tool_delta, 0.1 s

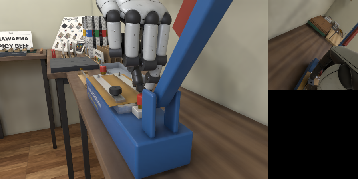R 16 102 378, 0 100 0, 48 0 -88, 5, tips 21 48 176, 22 86 178, 9 62 102, -14 57 90, -30 56 81. Base. Camera 205, 0 31 95, 100 0 0

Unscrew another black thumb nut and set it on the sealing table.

R500499500501500479495t501515496i503483495m500500495r500500496l501501498 B500500500
